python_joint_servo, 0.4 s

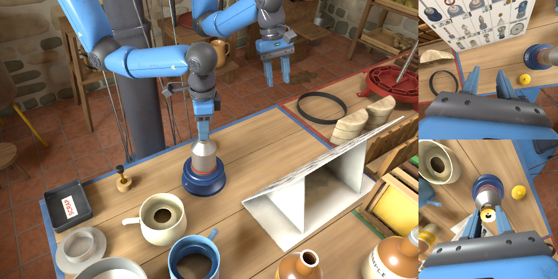R joints -30 12 97 0 -109 -36, 449 -3 216, 0 0 -100, -91 41 0, 33. L joints 6 -3 129 0 -106 151, 454 253 302, 34 4 -94, -37 -92 -17, 39. Torso joints 815. Base. Camera 987 -316 776, -61 38 -69, 52 85 1
right.servo_j([-0.523, 0.212, 1.685, 0.001, -1.895, -0.623])
right.gripper.move(0.033)
left.servo_j([0.099, -0.046, 2.243, -0.001, -1.846, 2.636])
left.gripper.move(0.039)
torso.move(0.815)
base.move(0.000, 0.000, 0.000)

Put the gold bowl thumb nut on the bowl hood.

right.servo_j([-0.522, 0.210, 1.671, 0.000, -1.878, -0.623])
right.gripper.move(0.001)
left.servo_j([0.100, -0.046, 2.243, 0.000, -1.846, 2.635])
